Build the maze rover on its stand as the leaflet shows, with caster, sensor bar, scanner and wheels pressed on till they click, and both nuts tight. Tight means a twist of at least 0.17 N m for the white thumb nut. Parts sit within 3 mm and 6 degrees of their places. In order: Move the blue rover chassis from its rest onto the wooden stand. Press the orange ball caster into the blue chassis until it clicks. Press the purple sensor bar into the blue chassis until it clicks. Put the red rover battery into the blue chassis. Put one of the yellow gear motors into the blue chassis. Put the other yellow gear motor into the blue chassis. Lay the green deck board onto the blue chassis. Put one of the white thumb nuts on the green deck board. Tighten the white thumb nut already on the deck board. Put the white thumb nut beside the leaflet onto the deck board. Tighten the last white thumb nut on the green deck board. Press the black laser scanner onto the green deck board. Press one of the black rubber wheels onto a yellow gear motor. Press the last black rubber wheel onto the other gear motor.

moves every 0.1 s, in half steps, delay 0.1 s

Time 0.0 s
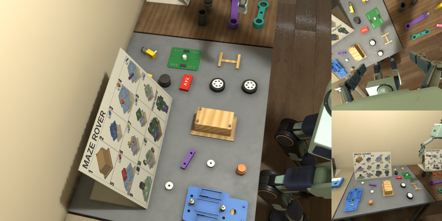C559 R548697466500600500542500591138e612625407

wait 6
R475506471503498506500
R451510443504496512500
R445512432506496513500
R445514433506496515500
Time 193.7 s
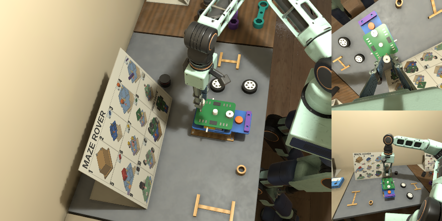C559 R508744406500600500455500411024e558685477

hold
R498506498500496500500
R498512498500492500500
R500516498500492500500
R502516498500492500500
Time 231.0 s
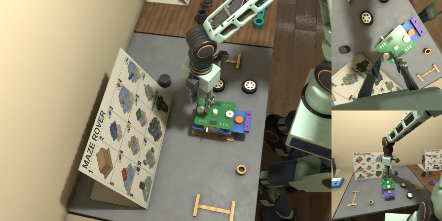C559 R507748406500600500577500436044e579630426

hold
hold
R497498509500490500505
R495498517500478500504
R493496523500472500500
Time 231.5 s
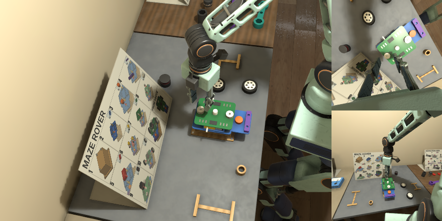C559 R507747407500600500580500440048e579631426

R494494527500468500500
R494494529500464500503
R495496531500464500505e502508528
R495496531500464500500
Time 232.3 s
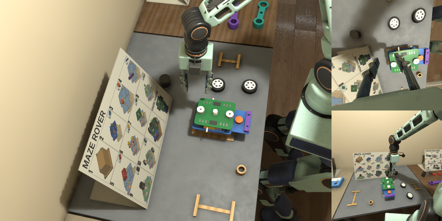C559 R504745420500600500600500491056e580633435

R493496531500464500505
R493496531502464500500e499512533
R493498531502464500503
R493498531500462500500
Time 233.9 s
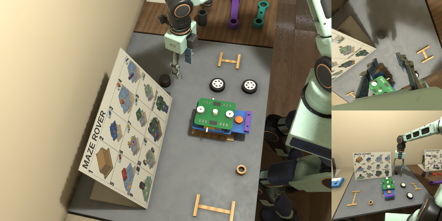C559 R493748442500600500550500587066e575649460

R480510517500464500500
R482510517500464502500
R480512517500462502500e487530522
R480512517502462500500
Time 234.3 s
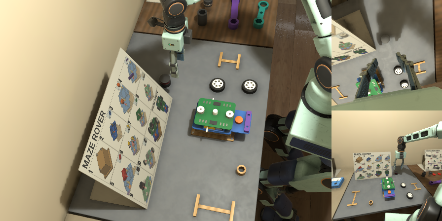C559 R489750446500600500523500597066e572654464

R480512517502464500500
R480510517500464500500
R481512519500462500500
R480518513500464500500
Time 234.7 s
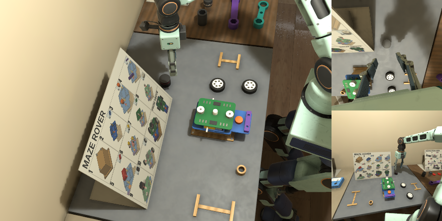C559 R485752450500600500494500600066e568660468

R479526507500464502500e482534515
R478536501500464502500
R480540499500466500500
R481538497502470500500
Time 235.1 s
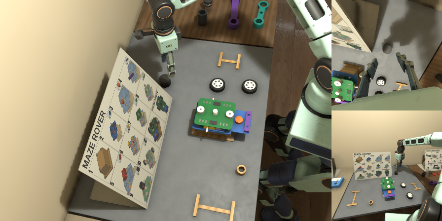C559 R480760451500600499464501593066e563669472

R484532498500476502500
R488520498500482502500
R492512499500488500500
R496506499500494500500
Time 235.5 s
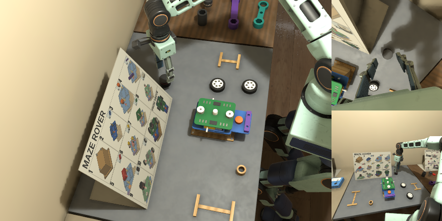C559 R477765451500600500450500587066e559673472

hold
hold
hold
R498514502500500500497
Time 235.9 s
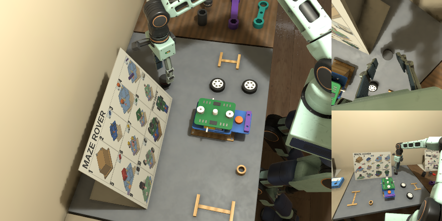C559 R477765451500600500450500587066e559674472

R498530502500500500490e493518507
R498538500
R498538500
R498534500
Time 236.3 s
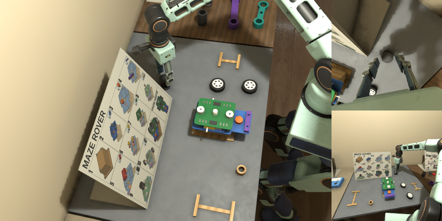C559 R476773451500600500450500587056e557677473

R498530502
R500520502
R500512500
hold
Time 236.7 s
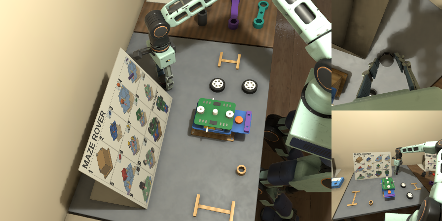C559 R476777452500600500450500587056e557679473

R498502500
hold
hold
R500500500500500500474
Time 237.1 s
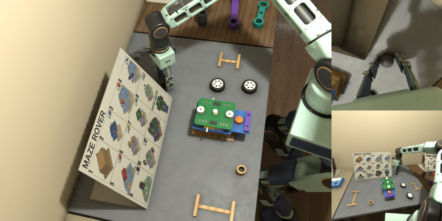C559 R476778452500600500450500586056e556680473

hold
hold
hold
hold
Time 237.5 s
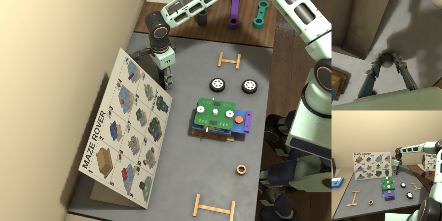C559 R476778452500600500450500586041e556680473

hold
hold
hold
R502484500e505498503
R502468500
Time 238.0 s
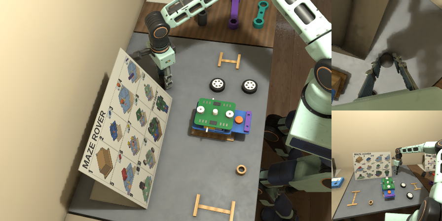C559 R476778452500600500450500586040e556680473

R506458499500502500500
R514454498500506500500
R525444492500512500500
R536432486500516500500e538454494
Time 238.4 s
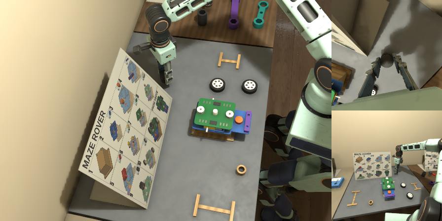C559 R478768451499600500453500588040e561672473

R544424485500518498500
R548424481500520498500
R548444458500526498500
R553466433500530498500e533452475
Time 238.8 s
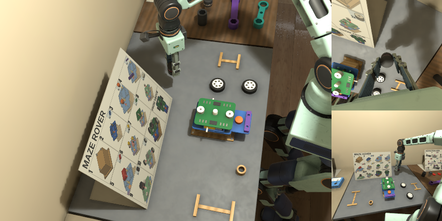C559 R487754448499600500464499593040e569663471

R554478419498530498500
R554478419498532498500
R555480421498532498500
R553482423500530498500e525456462
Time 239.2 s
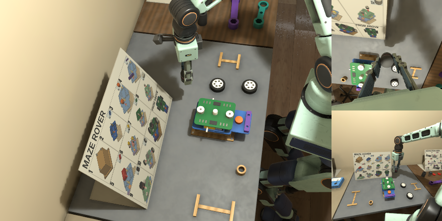C559 R498747432499600500487499599040e577651463

R545484435500526498500
R534488446498520498500
R530496455498516500500
R526502462498512500500
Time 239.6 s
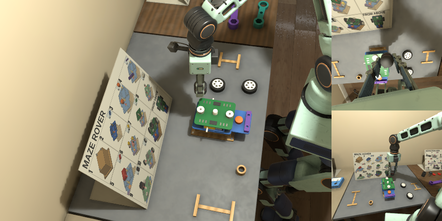C559 R508744417500600501507499600040e581642455

R527506464498510498500
R527506466500510498500e505490483
R527506464500510500500
R525506466500510500500
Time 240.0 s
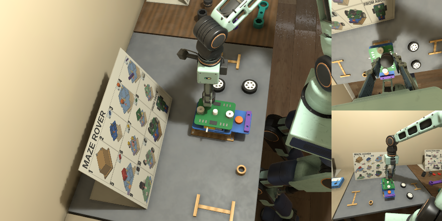C559 R515745407500600500517500599040e584638448

R518508475500508500500
R512510484498506500500
R507514493
R504516497
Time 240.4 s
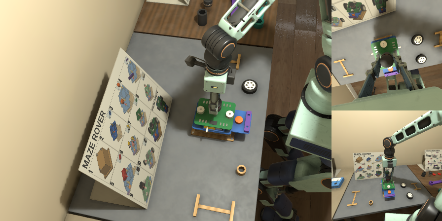C559 R519747403500600500522500597040e585636446

R500516500
R500514502
R500508500
R500502500
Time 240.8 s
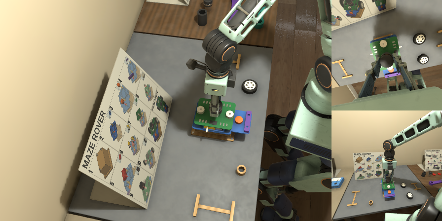C559 R519750403500600500522500597040e583637446

hold
hold
R500502500
hold
R498502502
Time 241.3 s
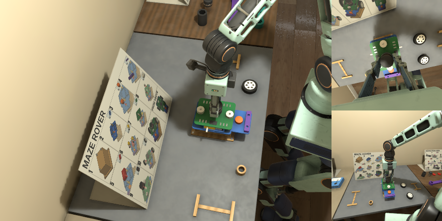C559 R519751403500600500522500597040e583637446

R498502502
hold
hold
R500502500
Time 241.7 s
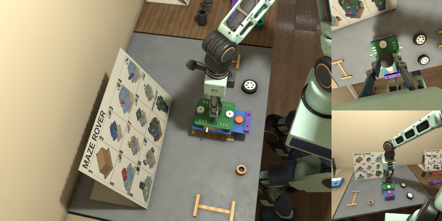C559 R519751403500600500523500597040e582637446

R500504500
R500506500
R500506498
R500506498
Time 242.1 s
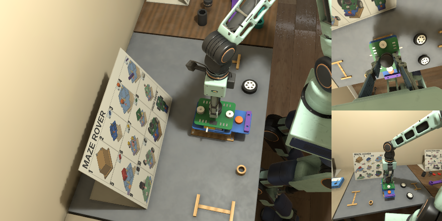C559 R519752403500600500523500597040e582637446

R500504500
R502504500
R502504500e495502505
hold
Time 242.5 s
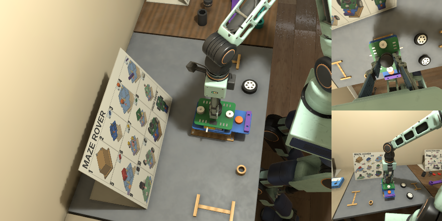C559 R519753403500600500522500597040e581637446

R500502500
hold
hold
R500502500
R500504500
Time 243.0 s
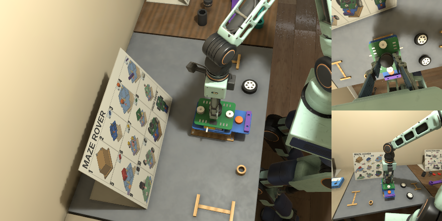C559 R519753403500600500522500597040e581638447

R500506500
R500506500
R500506500
R500506500
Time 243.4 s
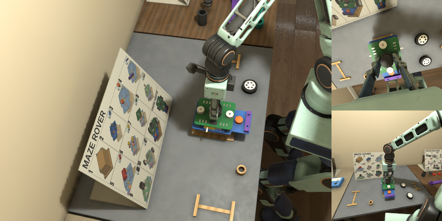C559 R519755403500600500522500597040e580638446

R500506500
R500506500
hold
hold
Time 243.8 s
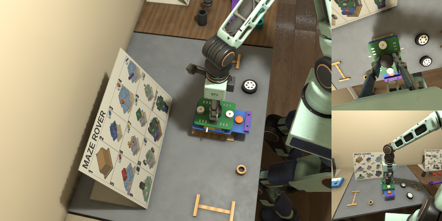C559 R519755403500600500522500597040e579638446

R500506500
R500510500
R500512500
R500514500
R500516500
R500518500
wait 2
R500516502
R500512502
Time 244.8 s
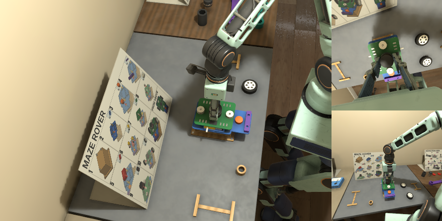C559 R519755403500600500522500597040e579638446

R500510500
R500508500
R500504500
R500500500
R500498500
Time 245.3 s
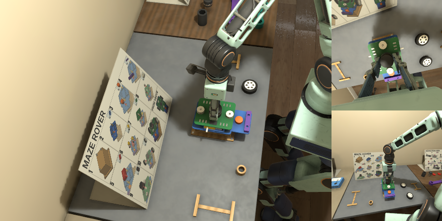C559 R519755403500600500522500597040e579638446

R500494500
hold
hold
hold
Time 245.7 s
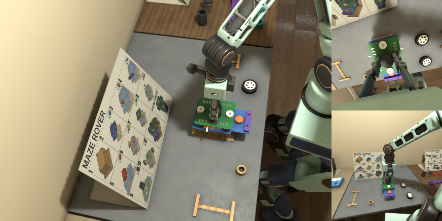C559 R519755403500600500522500597040e580638446

R500500500
R500502500
R500504500
R500504500500500500515
hold
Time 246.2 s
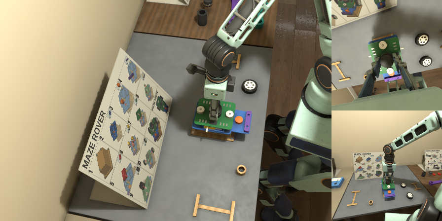C559 R519755403500600500523500597041e579638446

hold
hold
hold
hold
R500488500500500500503
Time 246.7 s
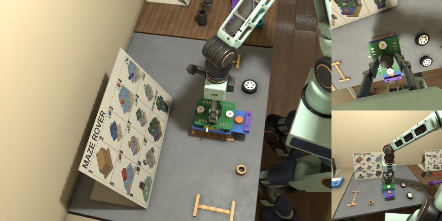C559 R519756403500600500523500597056e579638446

R500474500500500500507e514498502
R500464500
R500460500500500500503
R500462500
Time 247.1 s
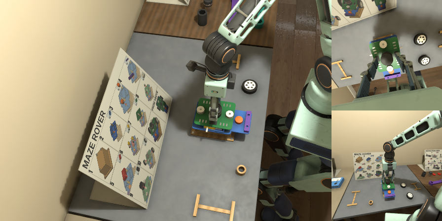C559 R519750403499600500523500597064e584636446

R500468500
R500480502
hold
hold
